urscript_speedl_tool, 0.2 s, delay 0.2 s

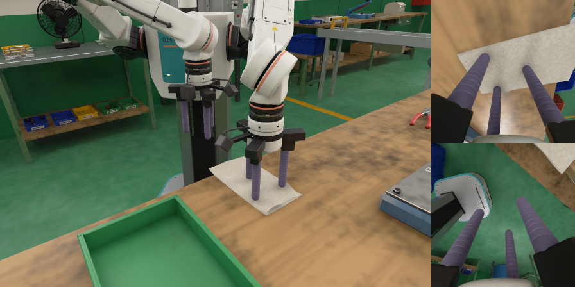R -48 323 712, 0 100 0, 41 0 -91, 70. L 90 362 506, 0 100 0, -55 0 84, 70. Camera 1198, -1 46 89, 100 3 0

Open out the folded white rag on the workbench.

speedl(in_tool([-0.002, 0.080, -0.033, -0.03, 0.00, -0.27]), a=5) # right
rq_move(102) # right
speedl(in_tool([0.005, -0.054, 0.000, 0.00, 0.00, 0.00]), a=5) # left
rq_move(102) # left
